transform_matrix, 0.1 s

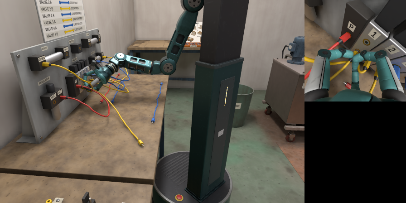R 328 509 912, 34 80 -50, 90 -43 -8, 5, tips 0 -14 138, 1 1 129, -14 8 138. Base. Camera -689 864 1290, 71 -56 -42, -62 -78 -2
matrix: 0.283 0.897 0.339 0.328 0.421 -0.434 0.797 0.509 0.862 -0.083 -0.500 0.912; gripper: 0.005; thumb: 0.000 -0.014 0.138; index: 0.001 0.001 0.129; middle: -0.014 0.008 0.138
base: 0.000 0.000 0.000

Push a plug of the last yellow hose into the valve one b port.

matrix: 0.274 0.894 0.353 0.339 0.411 -0.441 0.798 0.513 0.869 -0.073 -0.489 0.916; gripper: 0.000; thumb: 0.000 -0.003 0.131; index: 0.002 0.001 0.129; middle: -0.001 0.000 0.128
